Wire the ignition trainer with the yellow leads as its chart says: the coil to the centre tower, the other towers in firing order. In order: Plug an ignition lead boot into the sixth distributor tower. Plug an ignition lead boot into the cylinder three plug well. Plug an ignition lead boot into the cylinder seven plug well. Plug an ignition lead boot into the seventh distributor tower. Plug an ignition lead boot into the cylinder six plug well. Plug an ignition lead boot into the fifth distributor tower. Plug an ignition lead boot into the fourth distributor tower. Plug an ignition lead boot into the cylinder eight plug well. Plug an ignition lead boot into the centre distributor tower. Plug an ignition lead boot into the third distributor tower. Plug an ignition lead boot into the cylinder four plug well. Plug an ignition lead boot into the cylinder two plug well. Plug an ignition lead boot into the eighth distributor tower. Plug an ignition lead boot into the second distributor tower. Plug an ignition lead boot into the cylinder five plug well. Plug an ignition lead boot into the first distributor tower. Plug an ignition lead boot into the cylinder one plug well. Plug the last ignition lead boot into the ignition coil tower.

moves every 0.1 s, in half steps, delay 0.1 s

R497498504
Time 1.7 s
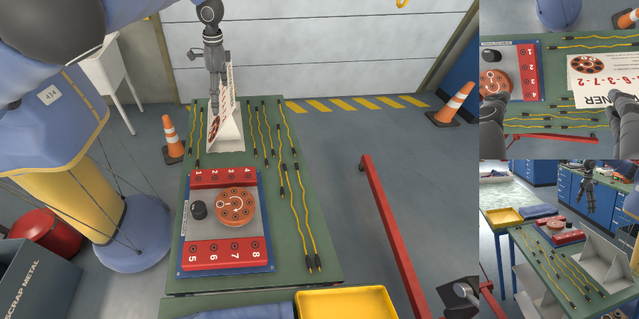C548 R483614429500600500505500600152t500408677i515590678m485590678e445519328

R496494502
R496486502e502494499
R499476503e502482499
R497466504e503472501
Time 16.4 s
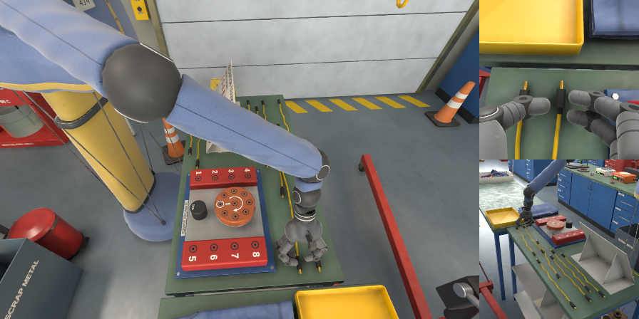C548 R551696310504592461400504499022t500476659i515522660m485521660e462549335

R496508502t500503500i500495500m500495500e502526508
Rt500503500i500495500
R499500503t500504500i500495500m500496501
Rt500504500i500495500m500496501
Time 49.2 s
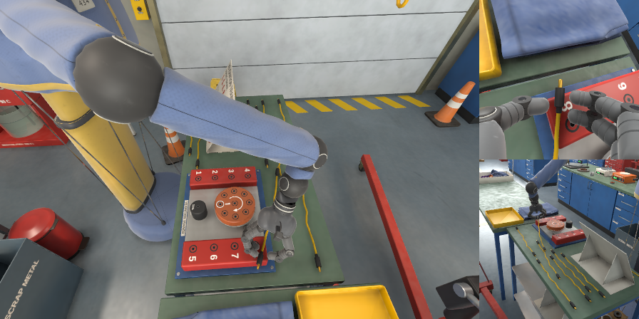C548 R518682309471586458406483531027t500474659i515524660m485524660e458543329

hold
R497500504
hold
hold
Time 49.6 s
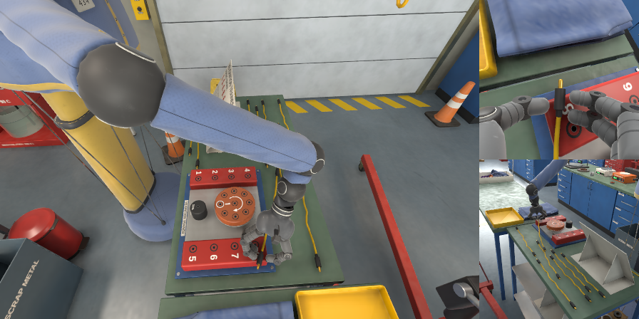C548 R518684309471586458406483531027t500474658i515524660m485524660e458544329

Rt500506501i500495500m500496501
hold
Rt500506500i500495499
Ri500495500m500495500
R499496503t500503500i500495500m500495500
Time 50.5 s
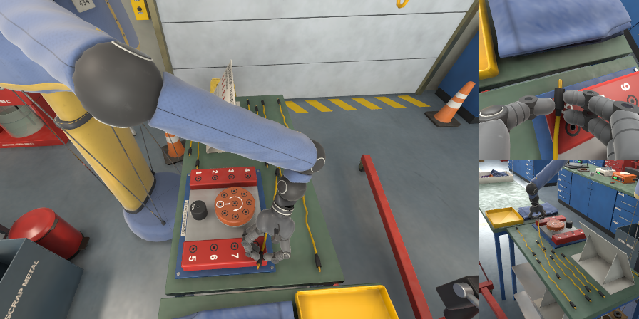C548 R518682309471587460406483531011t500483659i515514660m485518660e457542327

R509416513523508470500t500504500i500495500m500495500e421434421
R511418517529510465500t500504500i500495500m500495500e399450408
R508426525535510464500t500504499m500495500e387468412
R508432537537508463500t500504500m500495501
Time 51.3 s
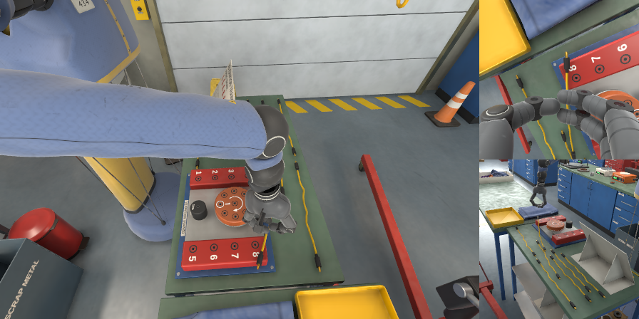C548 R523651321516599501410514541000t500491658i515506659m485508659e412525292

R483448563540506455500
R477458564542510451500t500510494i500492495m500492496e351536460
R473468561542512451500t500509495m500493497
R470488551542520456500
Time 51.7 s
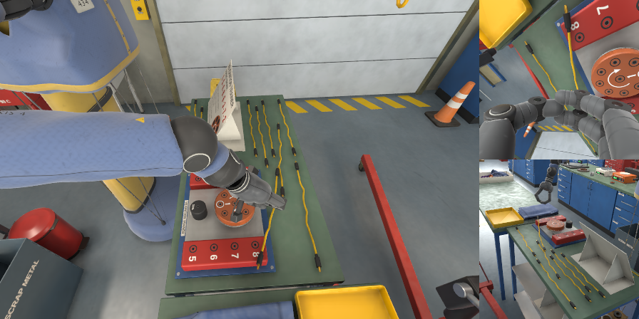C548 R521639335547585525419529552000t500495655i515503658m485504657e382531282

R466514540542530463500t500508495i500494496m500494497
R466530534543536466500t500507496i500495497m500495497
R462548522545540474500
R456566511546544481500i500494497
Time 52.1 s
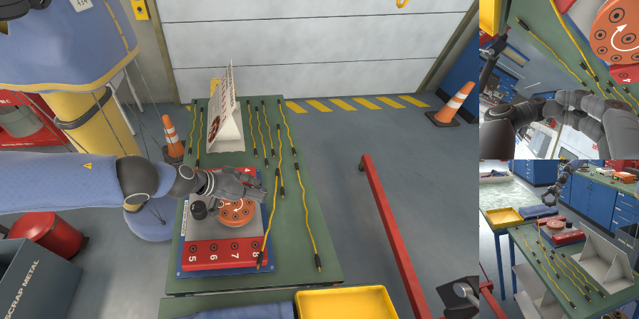C548 R515640345573559534442530575000t500495656i515504658m485504658e362539279

R456574507545544486500m500494497
R459580503540542491500e519548506
R470576502530532493500m500495497
R487564505518520495500t500506496i500494497
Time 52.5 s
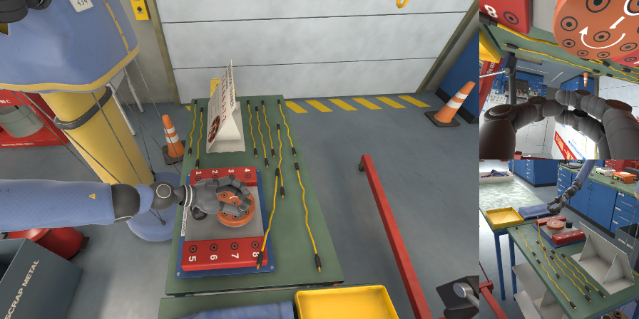C548 R507655345587542523472505596000t500495656i515504658m485504658e360548280

R498546505508510498500
R503524505
R501510502
hold
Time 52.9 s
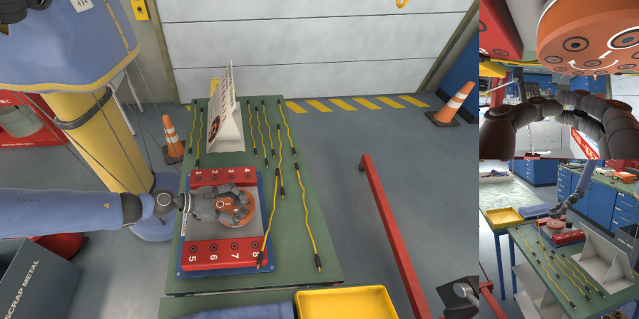C548 R506666346590539519481497598000t500494656i515504659m485504658e366555282

R497498504500500500500
hold
R499498503
hold
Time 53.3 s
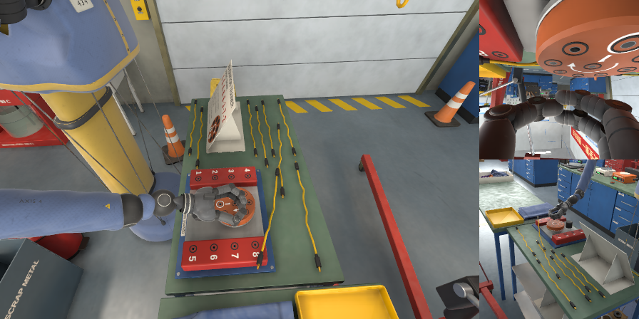C548 R506666346590539519481497598000t500494656i515504659m485504658e366556282

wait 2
R498498501
hold
R499496503
hold
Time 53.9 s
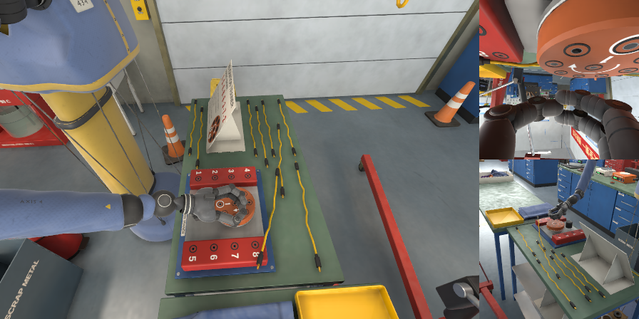C548 R506666345590539519481497598000t500494656i515504659m485504658e366556282

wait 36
Rt500504497i500497497m500498498
Rt500493501i500507500m500507501
Rt500483502i500513501m500517502
Rt500481504i500514501m500518502
Rt500485503i500516502m500514502
Rt500493500
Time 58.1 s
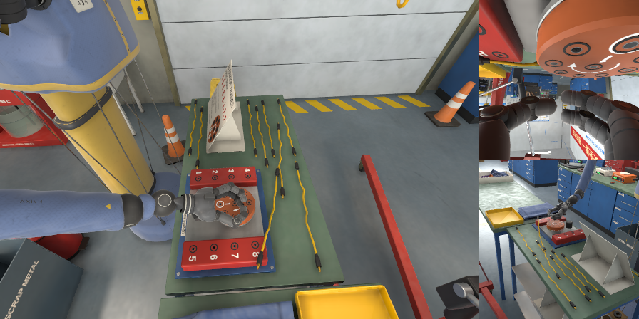C548 R506666345590539519481497598012t500481658i515514659m485517660e366556282

Rm500503500
Ri500502500
hold
hold
R496492502
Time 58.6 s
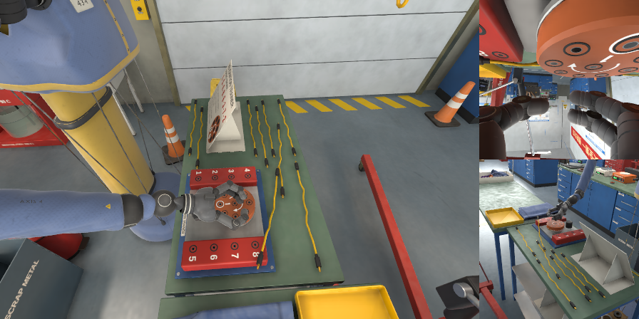C548 R506666345590539519481497598027t500474658i515524660m485524660e366556282

R492484502
R488466495497498504500
R486446485489494510500
R490446476480486517500
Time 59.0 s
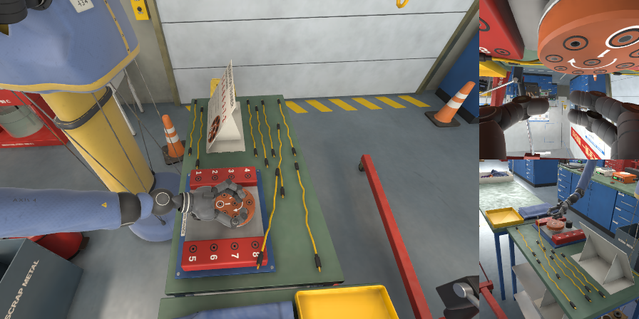C548 R505663345590540519480498598027t500474658i515524660m485524660e363553281

R499458467473480525500
R507468461467476533500
R515480459466474538500
R519490459465470541500e550472501
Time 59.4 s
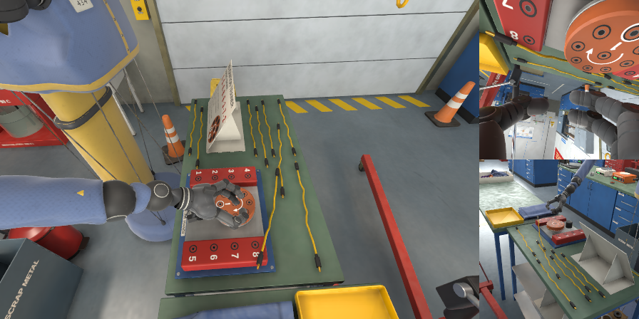C548 R504655338579558521467512593027t500474658i515524660m485524660e355543279

R522498459466468542500e579474504
R525504456463470546500e611474510
R528510454459470551500e643478521
R532514450456468554500e660496532
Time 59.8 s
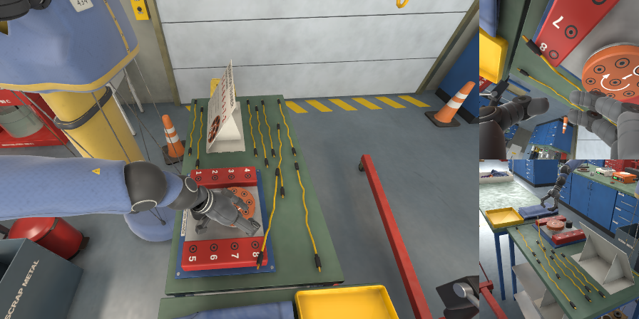C548 R508656328554583517442521579027t500474658i515524660m485524660e369537280

R529518456457470551500e662506543
R521526462459474546500
R520526465457474543500
R518530470458474542500
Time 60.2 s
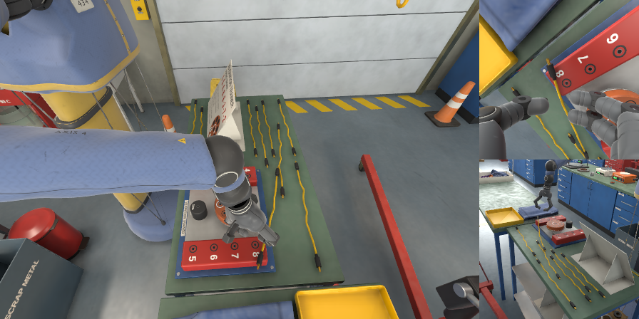C548 R513661317519598498419517556027t500474658i515524660m485524660e400536288

R516534478459474539500
R516536483462476535500
R511540490470480529500e615520580
R507540496480488517500e588512565
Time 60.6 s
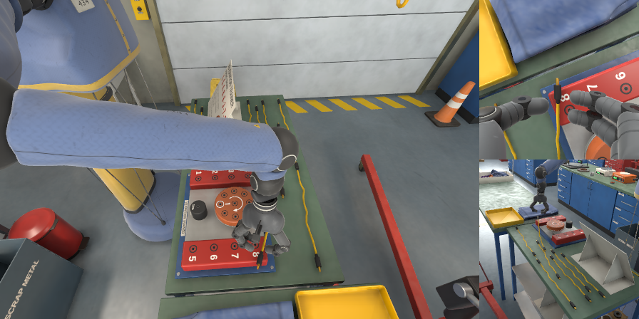C548 R517670310495596472406505535027t500474658i515524660m485524660e430537303

R503528501488494508500e553506542
R499510503e527506522
Re513502511
hold
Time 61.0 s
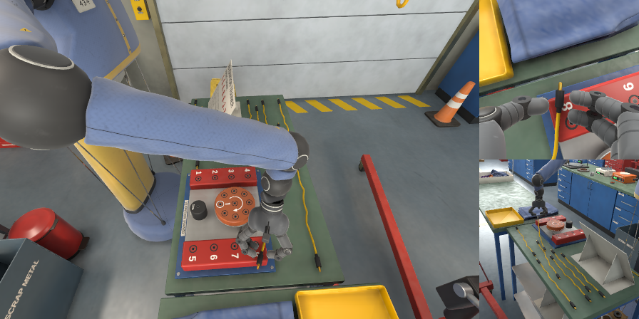C548 R518676309489592463404500529027t500474658i515524660m485524660e441538311

R499498503
hold
R499504503t500506500i500495500m500495500
R497522504
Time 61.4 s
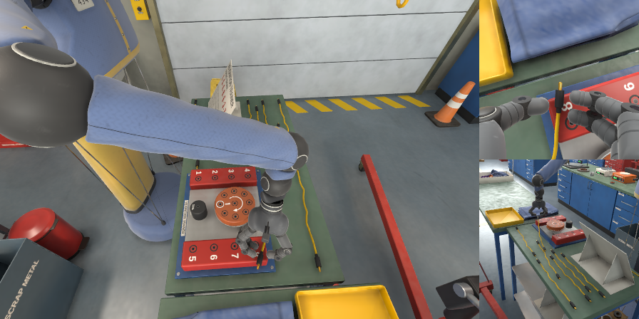C548 R518677309489592463404500529027t500474658i515524660m485524660e442537312

R496534502i500495500m500495500
R496532502499498498500t500503500i500495500m500495500
R496520502i500495500m500495500
Rt500502500i500495500m500495500
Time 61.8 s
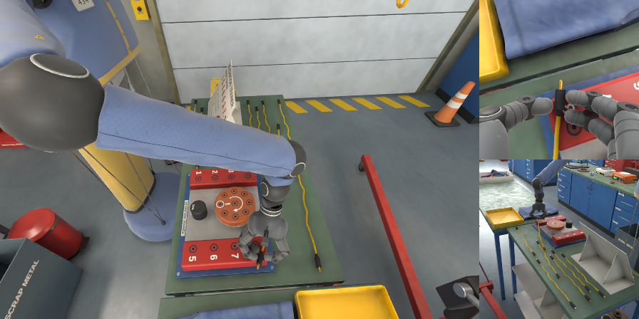C548 R518684309489592463404500529016t500480658i515519660m485519660e443541313

R499500503500500500500t500503500i500495500m500496501
Rt500504500i500495500m500496501
Rt500499500i500499500m500501501
Rt500504497i500496497m500497499
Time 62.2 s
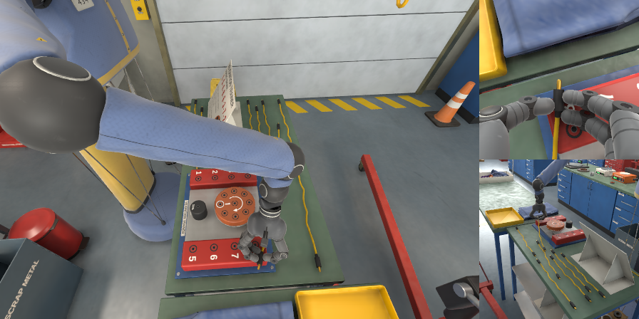C548 R517684309489592463404500528009t500482659i515514661m485514659e443542313

R499500503t500511493i500490494m500491496
R499496503t500517489i500486491m500487493
R499486503
R497468504500502496500t500518490i500485492m500486493
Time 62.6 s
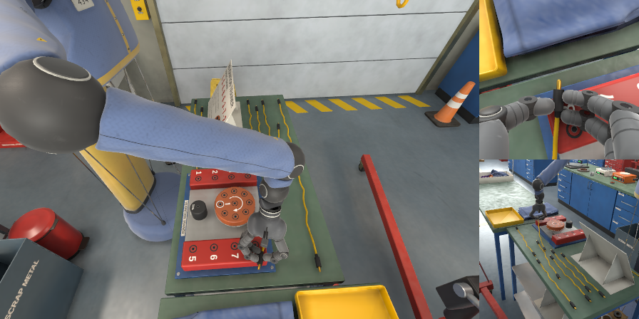C548 R518684309489592463404500528009t500482658i515514660m485514659e443542313

R500438504506506486500t500514492i500487493m500489494
R500418504512510476500e433454444
R497420513521512467500t500515491i500485492m500487493e406454431
R498428521526514459500t500517490i500484491m500486492
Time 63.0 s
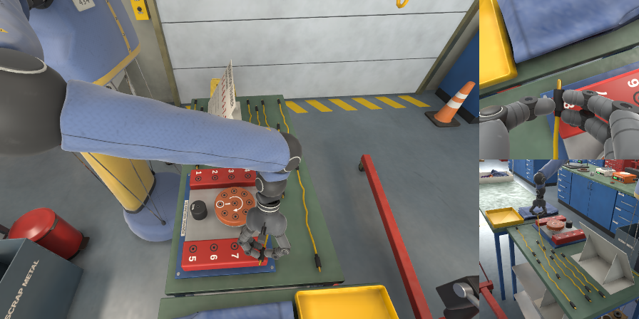C548 R518673309497594467406509532009t500483658i515514661m485514660e434535305

R499432528529516456500t500517489i500483490m500485491
R501432542533516454500
R500432556536514452500e361506444
R496430567540512450500e354510449
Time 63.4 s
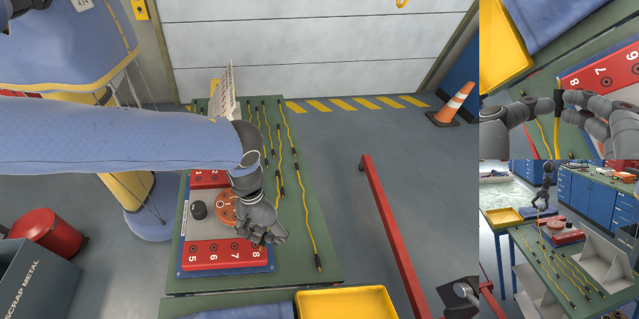C548 R519659316525596485417529547009t500483659i515514661m485514660e407530290

R488428578543510449500
R480432584548508448500
R473452579547508451500
R469476570543508453500
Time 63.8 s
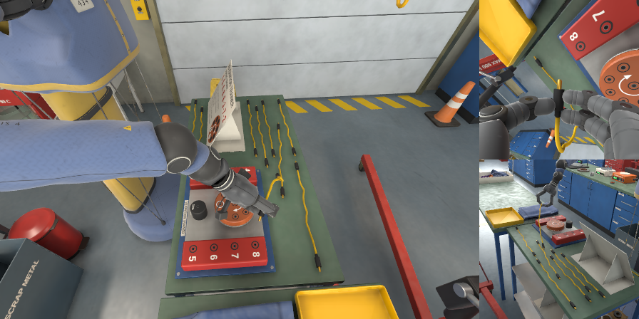C548 R518644333558581509435540565009t500483659i515514661m485514660e376533281

R467498558545512457500
R463528537550522465500
R459552521552530473500
R458570510553532480500e500544504
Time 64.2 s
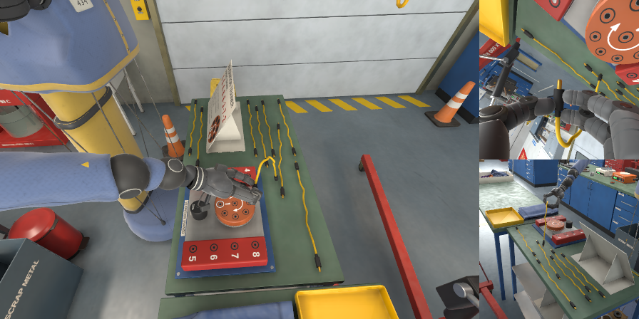C548 R512643345580556522454531583008t500483659i515514661m485514660e359540279

R462584501550532488500e522548507
R476582497539526493500e534552509
R492570502523516497500
R502550504511508499500t500516490i500484491
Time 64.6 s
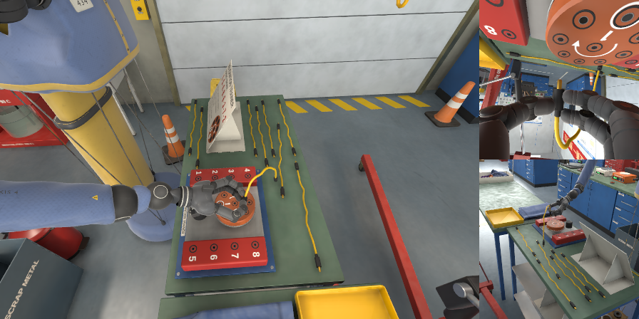C548 R505659345589542520477502597008t500483659i515514661m485513660e362550281

R505528504t500514492i500486492m500487493
R504510503t500512493i500488493m500489493
hold
hold
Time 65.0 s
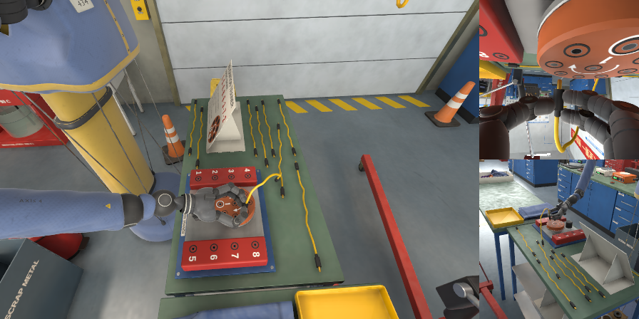C548 R506667345590540519480498598009t500483659i515514661m485513660e367555282

hold
hold
R500502504500500491500
R499506507501500484500
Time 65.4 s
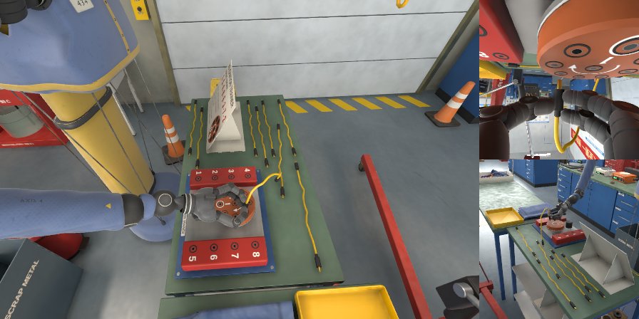C548 R506667345590540519481498598009t500482659i515514661m485513660e367555282

R499510507500500482500t500513493i500487493m500488493
R498510505498500483500
R496512506499502489500t500515491i500486491m500487491
R497510504i500486492m500487492
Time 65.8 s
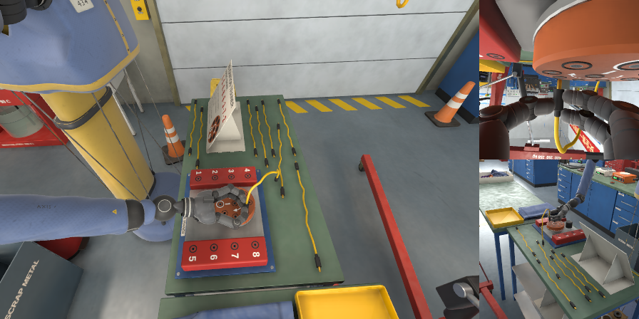C548 R507669346594530519480500598009t500482659i515514661m485513660e370561284

R497508504t500512493i500488493m500489493
R497506504
Rt500514492i500487493m500488492
Rt500516490i500485492m500486491
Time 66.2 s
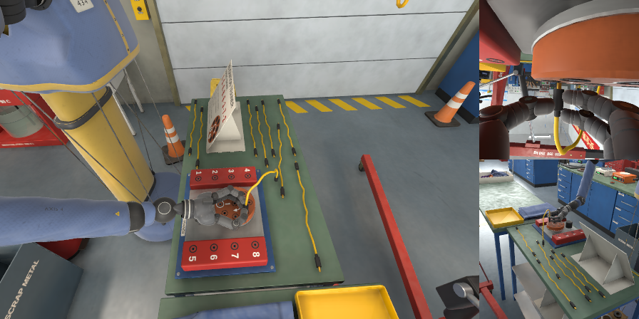C548 R507671346594528518481501598009t500482659i515514661m485513660e372564284

Rt500518489i500484491m500485490
hold
hold
R499504503
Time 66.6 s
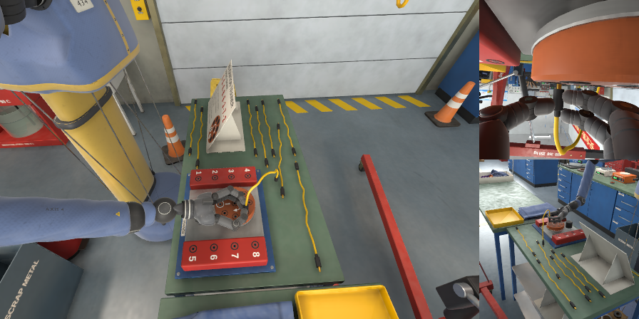C548 R507671346594528518481501598008t500482659i515514661m485513660e372564285

R497510504
R497516504499500498500
R497522504
R496524505501500497500e517516507
